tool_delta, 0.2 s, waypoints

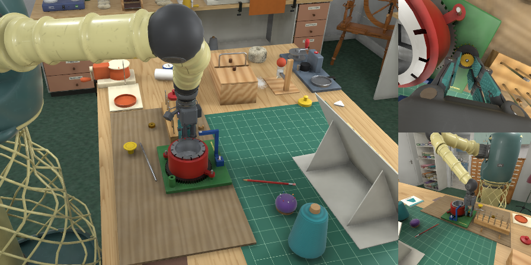R -39 851 1141, 0 100 0, -31 0 95, 26. Base. Camera 919, 0 58 81, 100 0 0

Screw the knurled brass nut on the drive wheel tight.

R501500501500500501496 B500500500
